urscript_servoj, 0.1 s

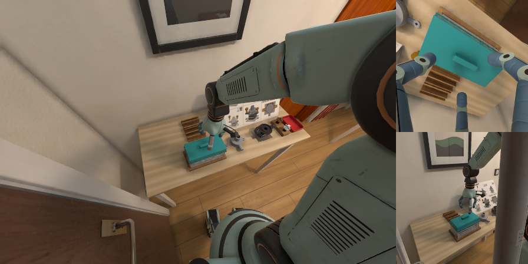R joints -19 7 122 0 44 -89, 352 134 1014, 0 4 -100, -31 95 4, 82, tips 0 -50 147, 43 24 146, -42 24 146. Torso joints 284. Base. Camera 43 206 1523, 56 -3 -83, -5 -100 0
servoj([-0.3355, 0.1196, 2.1225, -0.0042, 0.7684, -1.5547])
rq_move(108)
set_thumb([0.000, -0.050, 0.147])
set_index([0.043, 0.024, 0.146])
set_middle([-0.042, 0.024, 0.146])
set_torso([0.284])
set_base([0.000, 0.000, 0.0000])

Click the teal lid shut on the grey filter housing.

servoj([-0.3418, 0.0396, 2.1282, -0.0042, 0.8482, -1.5490])
rq_move(105)
set_thumb([0.000, -0.049, 0.147])
set_index([0.044, 0.025, 0.146])
set_middle([-0.043, 0.025, 0.146])
set_base([0.000, 0.000, 0.0001])
